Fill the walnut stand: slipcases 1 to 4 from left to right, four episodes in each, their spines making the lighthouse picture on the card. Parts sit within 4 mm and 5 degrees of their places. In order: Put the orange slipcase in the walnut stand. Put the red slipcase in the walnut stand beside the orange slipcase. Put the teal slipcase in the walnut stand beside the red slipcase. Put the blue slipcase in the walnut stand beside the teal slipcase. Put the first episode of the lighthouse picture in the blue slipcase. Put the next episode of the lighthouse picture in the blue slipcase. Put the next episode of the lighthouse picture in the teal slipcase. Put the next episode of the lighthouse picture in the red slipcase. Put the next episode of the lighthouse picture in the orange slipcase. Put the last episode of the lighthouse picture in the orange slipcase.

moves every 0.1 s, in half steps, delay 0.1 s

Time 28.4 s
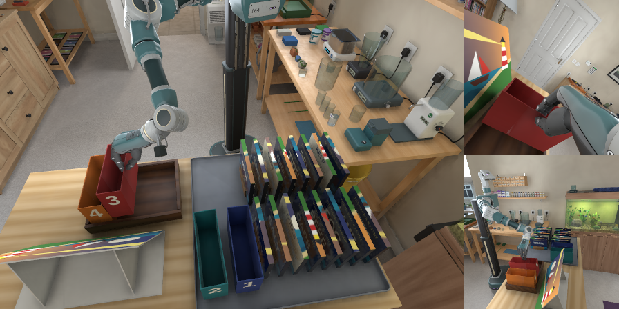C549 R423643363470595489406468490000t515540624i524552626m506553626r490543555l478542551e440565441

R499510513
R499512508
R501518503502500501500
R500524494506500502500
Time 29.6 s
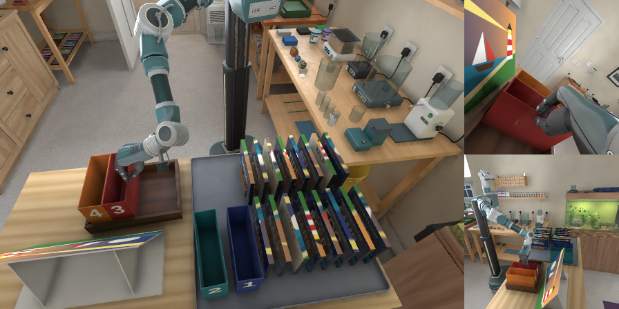C549 R423654362469595495406468488000t515540624i524552626m506553626r490543555l478542551e446572438

R501498503t503514495i498492497m499491495
Rt501500500i500499500m500499500
Rt500499500i500501500m500501500
R501496503t500499500i500502500m500502500
R503488503t500499500i500503500
R503476503t500498500i500503500m500502500
R500464504t500491500i499509499m500508499r500498504l500499503
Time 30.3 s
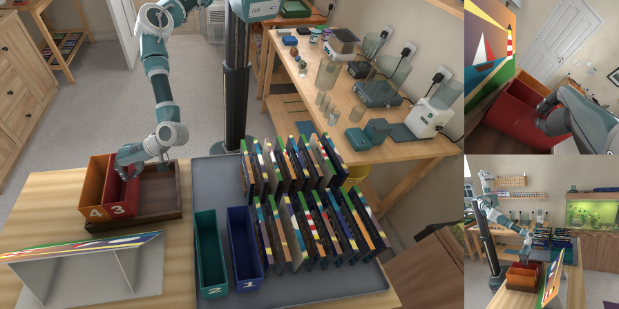C549 R423654362469595495406468488002t515538624i524555626m506555627r490543555l478542551e446572438

R505456504t500493500i499507499m500507499r500499503
R526456504501500498500t500496500m500505499r500498507l501498506
R556464500500498494500r500499504l500499504
R593480498504498484500i501500500l500500503
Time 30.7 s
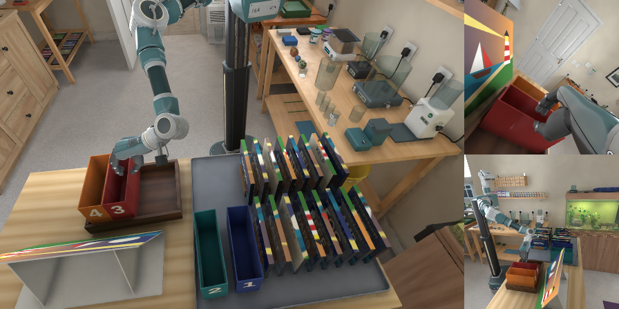C549 R425646362469595495406469488016t514531624i523562625m506563626r490542559l478540554e444567439

R619492497505498476500r500500502l500500502
R634500497505496472500r500500502
R632500498505496470500r500500502
R632502498506496468500r500500502l501500501
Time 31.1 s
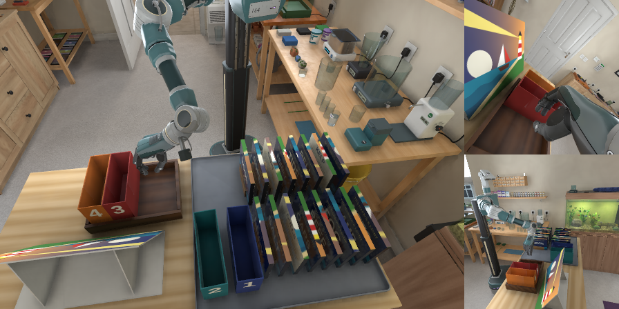C549 R447644361483598496403483486016t515531624i524562625m506563625r490541564l478540558e448566436

R633502496506496468500
R633504496507496471500
R626504498506496474500l500499501
R603504500504498484500
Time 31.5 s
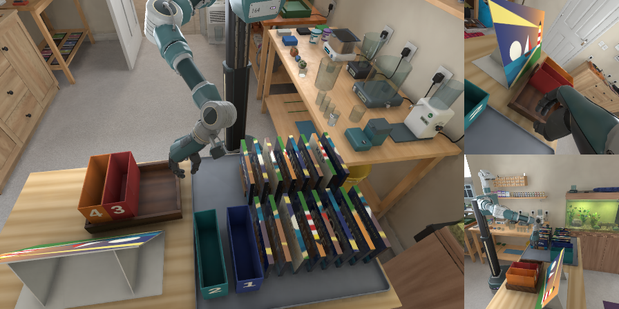C549 R474645360504600500402504482016t515531624i524562625m506563625r490541565l479540559e457566432

R575500499501500492500
R542498502r500500501
hold
hold
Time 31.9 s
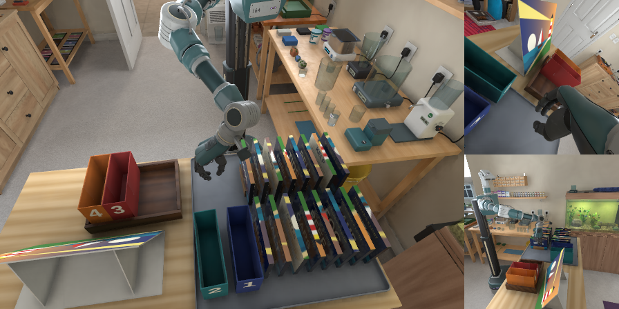C549 R491645359512599502402512482016t515531624i524562625m506563625r490541566l479539560e465568429

hold
hold
B502499500
B508497500
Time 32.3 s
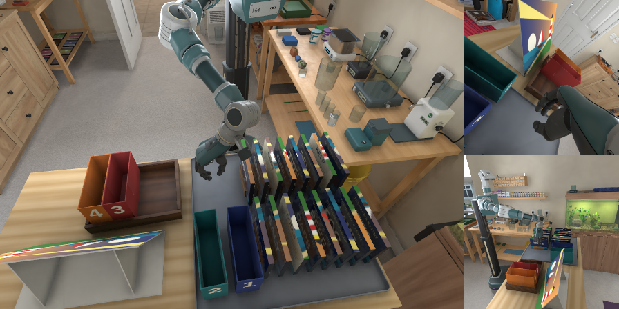C549 R490645359512599502402512482016t515531624i524562625m506563625r490541566l479539560e465568429

B518494500
B528492500
B537489501
B543487501
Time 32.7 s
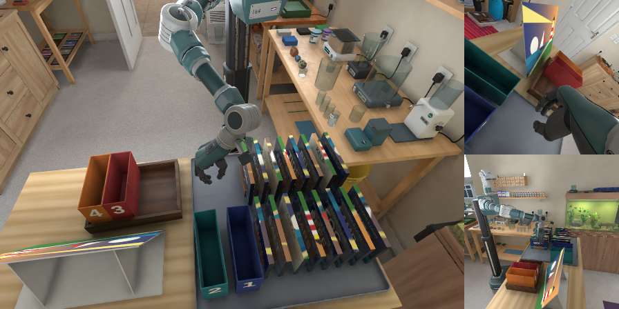C549 R491645354512599502402512482016t515531624i524562625m506563625r490541566l479539560e467568423

B547486501
B549486500
B549485500
B547485500
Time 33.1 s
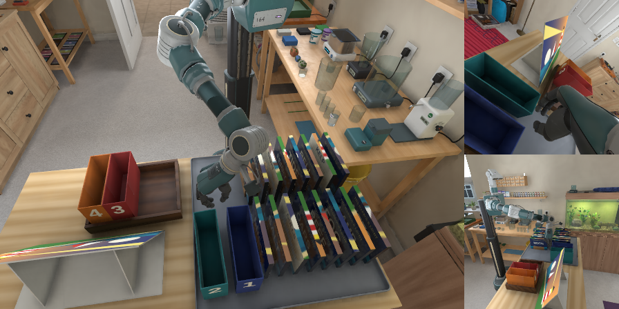C549 R494646334512599502402512482016t515531624i524562625m506563625r490541566l479539560e469568404

B543487501
B537489501
B530491500
B521494500
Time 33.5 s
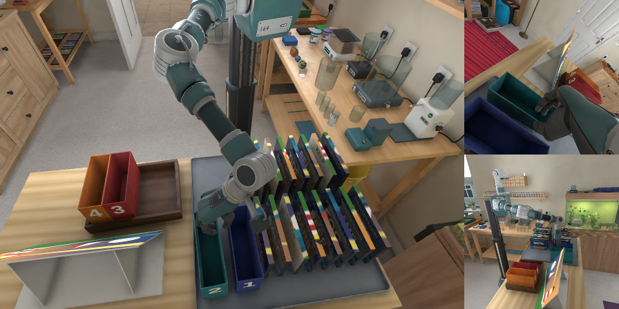C549 R496646315512599503402512482016t515531624i524562625m506563625r490541566l479539560e470568385

B511497500
hold
hold
R500498504
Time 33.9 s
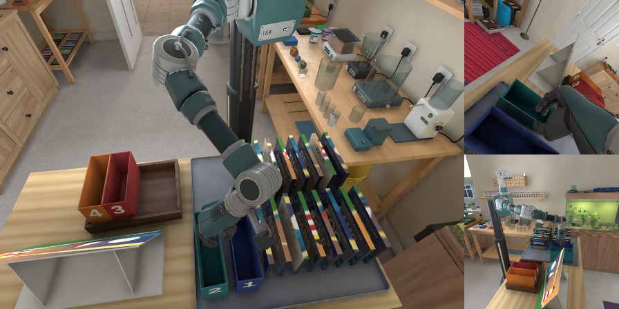C549 R497645309512599502402512481016t515531624i524562625m506563625r490541566l479539560e471568379

hold
hold
hold
hold
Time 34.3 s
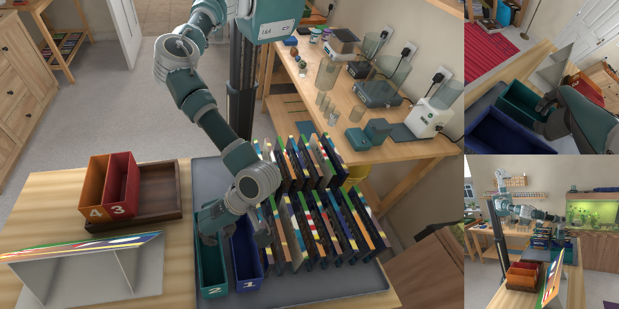C549 R497645310512599502402512482016t515531624i524562625m506563625r490541566l479539560e471568380

hold
hold
hold
R500510500
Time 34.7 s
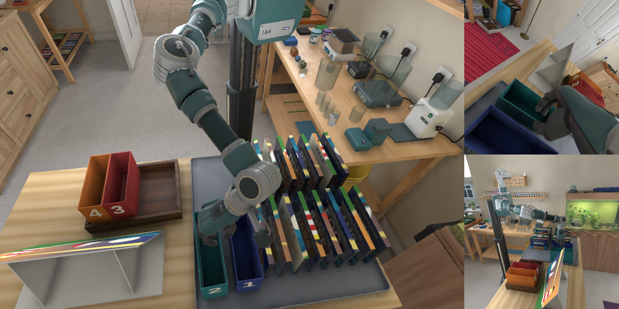C549 R497645310512599502402512481016t515531624i524562625m506563625r490541566l479539560e471568380

R499524497
R498538499
R499542502
R500534504
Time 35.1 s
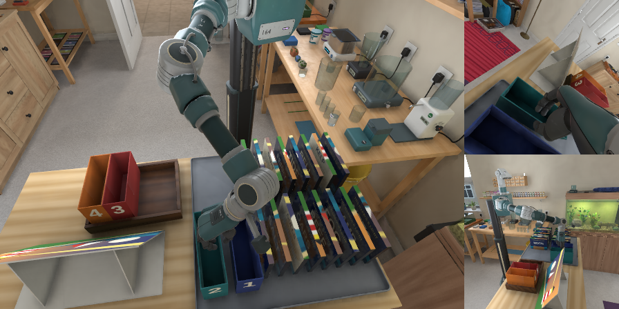C549 R496651309512599503402512481016t515531624i524562625m506563625r490541566l479539560e473570379

R500520504
R499510504
R499508504
hold
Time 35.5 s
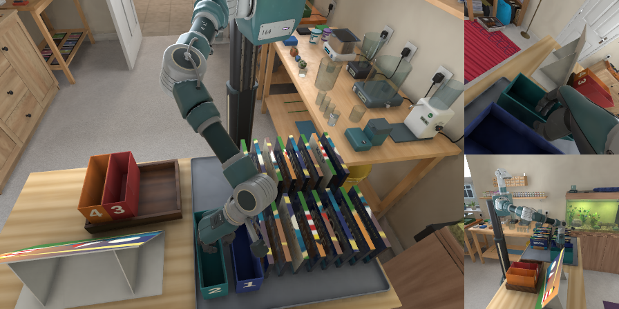C549 R496656309512599502402512482016t515531624i524562625m506563625r490541566l479539560e474573379

hold
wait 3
Rt500505500i500495500m500495500
hold
Ri500495500m500495500
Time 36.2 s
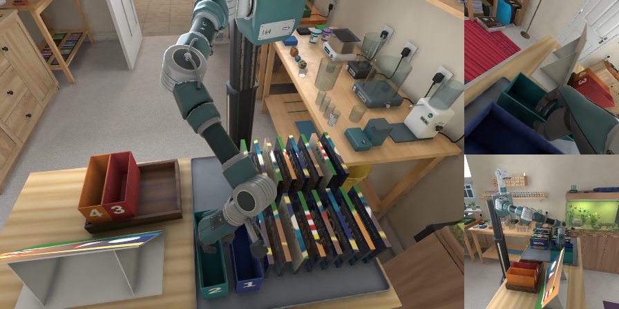C549 R496656309512599502402512482014t515532624i524561625m506562625r490541566l479539560e475574379

Rt500504500i500495500m500494500
Rt500499500i500495500m500495500
Ri499494500m500494500
Rt501504499i499498499m500499499
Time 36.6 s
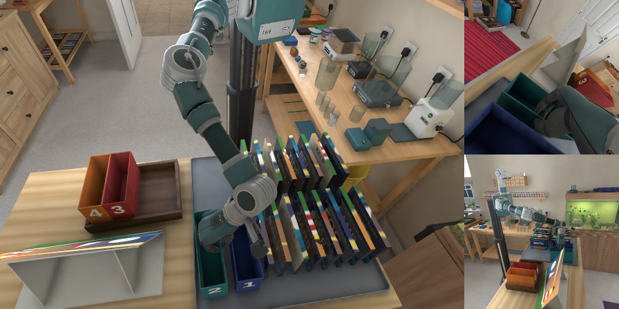C549 R496656309512599502402512481003t515536625i524555626m506554626r490541566l479539560e475574379

Rt502515496i498495498m499495497r500500498l500501498
R503496503497500507500t503526490i497491495m499491494r500500497l501500497
R503492503495500517500t503529487i497487494m499487493l501500497
R505488504494500528500i497486493r500500497l501501497
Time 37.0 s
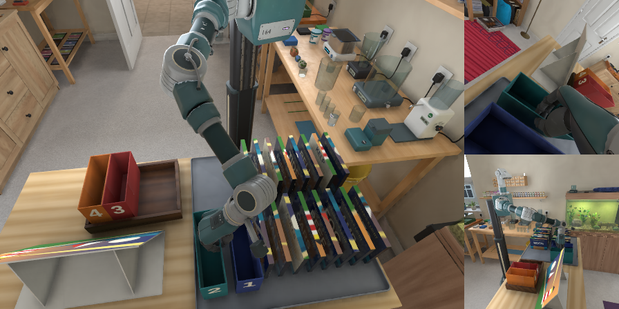C549 R496656309510599502402511482000t515539624i523552625m506552625r490541565l479539558e475574379

R505482504493500529500t503526488m499487492r500500497l501500497
R509478506494500532500r500500497l500500498
R509474506494500532500m500486492r500500497l500500498
R511464504494500532500
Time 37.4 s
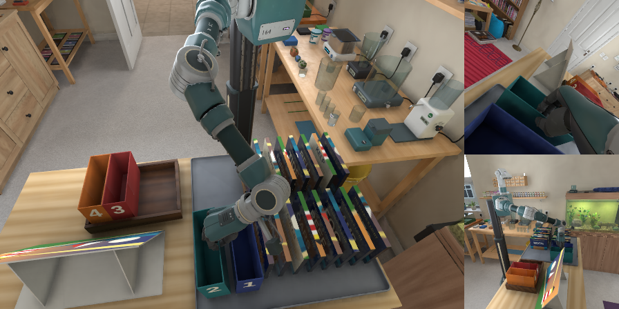C549 R496653309491600498402491482000t514540623i522553625m502552625r490540561l479539555e482573378

R511452504494500528500i498484493r500501497l500501498
R506442517495500519500
R492438538497500512500
R476448566t502525488i494488494m499485491r499501498l500501499
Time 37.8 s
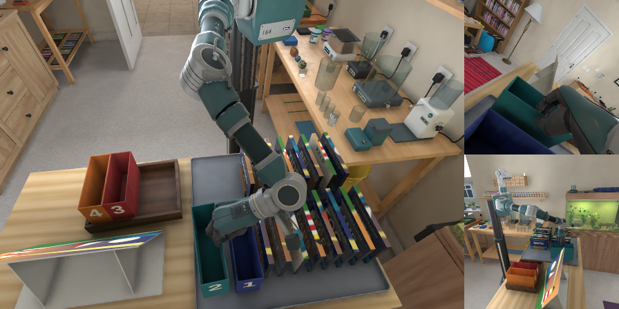C549 R497645310473596494406472482000t515540624i527551625m506553625r490541558l479540552e487571377

R466470598
R459490621500502500500
R456498629498502499500
R457498627
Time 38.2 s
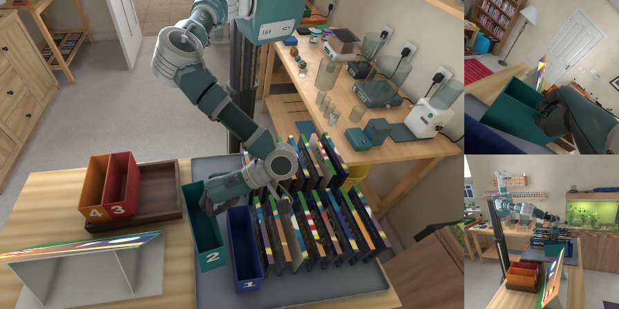C549 R491638327471595493406470482000t515540623i526551625m508553626r490542556l478541551e470564380

R457498627499502502500
R449498624
R437500617499502502500
R418500601
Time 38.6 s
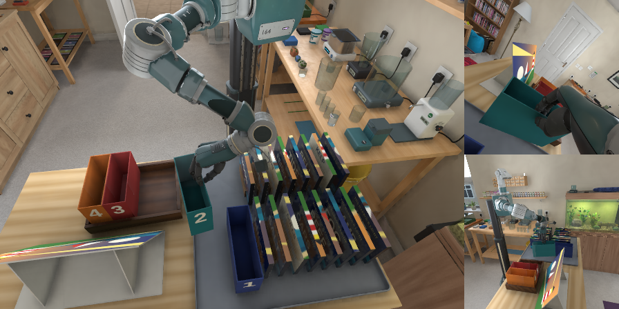C549 R482638351470595491406469484000t515540623i526551625m508553626r490542556l478541551e453563387

R400500581t504525489i494487494m497484490r500501499
R386498550499502502500
R382498521
R399502501
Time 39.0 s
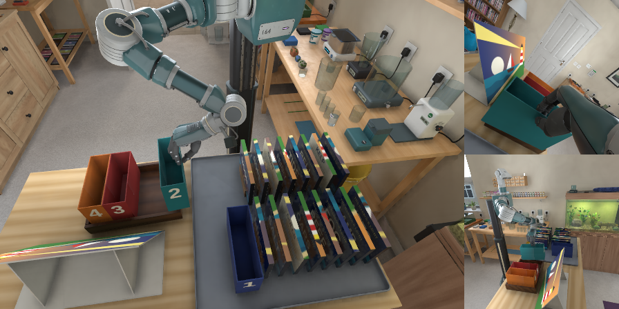C549 R463638367470595491406469484000t515540623i522553625m506552625r490543556l478541551e434563401

R424510496i498483492m499486491l500501500
R458512497
R483506500
hold
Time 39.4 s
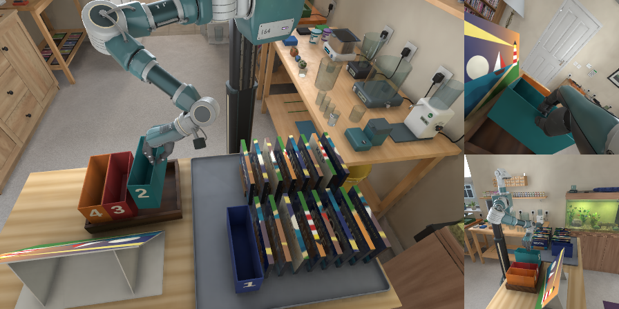C549 R446640367470595491406469485000t516540624i521553625m508552625r490543556l478542551e424563413

hold
Rt501525489m497487492
hold
R492504503498494499500
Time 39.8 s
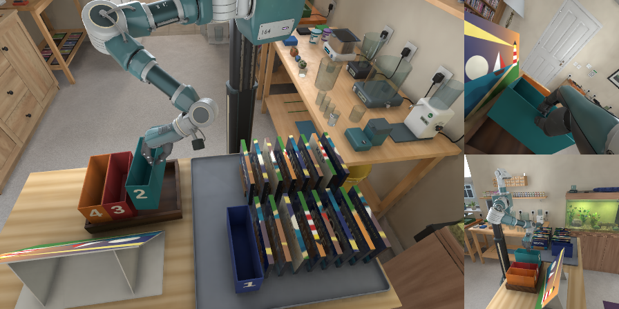C549 R446640366470595491406468485000t516540624i521553625m507552625r490543556l478542551e424563413

R479512505496482499500
R468514505496478499500
R468508505496482500500
R479508505496490500500t502524489i499484492m502486491
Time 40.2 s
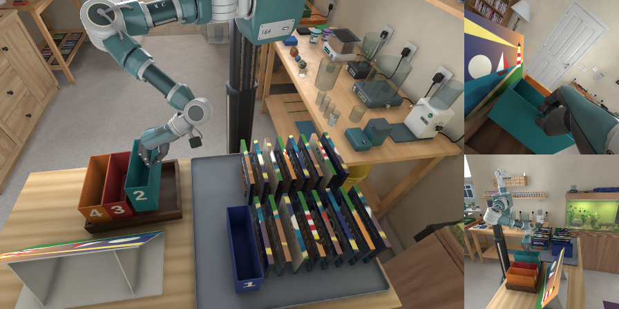C549 R442642366471595487408469477000t514540624i521553625m503551625r490543556l478542551e421564419

R491514505
R499518508
R500514511t499526488i492487494m499488492
R498512510
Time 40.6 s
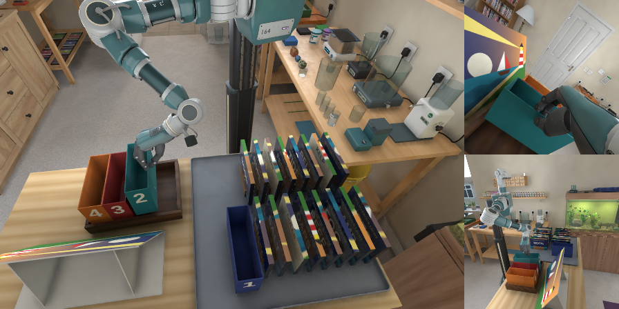C549 R439645367472595484409469473000t517539624i528551625m506551624r490543556l478542551e419564422

R500516506502498501500
R501522498504498501500t500525489i497484493m497488493
R499528491508500501500
R498528489508500501500
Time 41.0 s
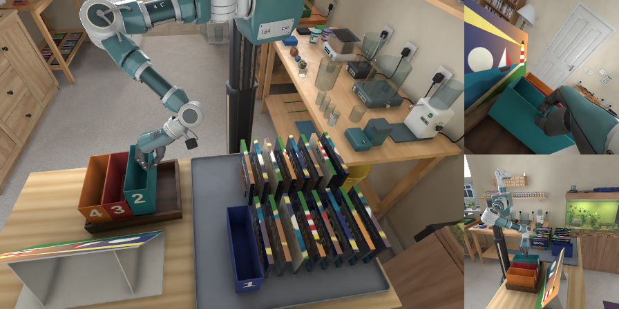C549 R439649368472595485409469472000t516540624i522553625m508551624r490543556l478542551e420564420

R501524492507500503500
R501514498
R502506501
R501502503
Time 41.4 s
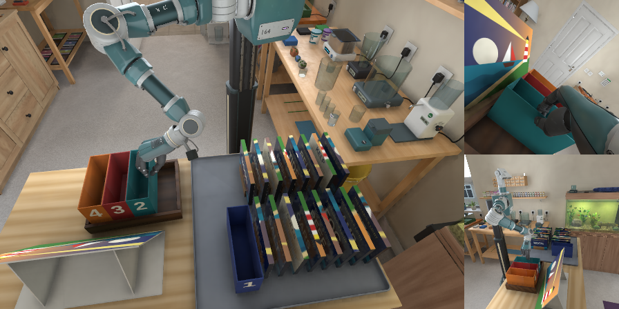C549 R438654365471595490409469471000t516540624i522553625m508551624r490543556l478542551e423565415

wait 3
R501500503500500500500t499513495i499492497m498493497
Rt501500500i500499500m500499500
Rt500499500i500501500m500501500
R501498503t500498500i499501500m500501499
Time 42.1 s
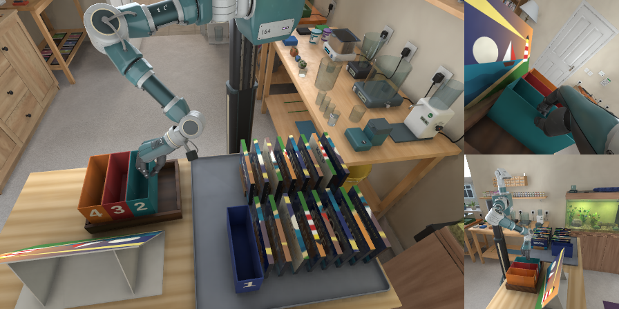C549 R438655366471595490409469471000t517538624i523554626m509552625r490543556l478542551e423565415

R501488503t499498500i499502499m500502499
R501476503t499498499i499502499m500502499
R501464503t499493500i500509500m500510500r500499504l501498502
R506458500t499494500i501507500m500508500r500499503l500499503
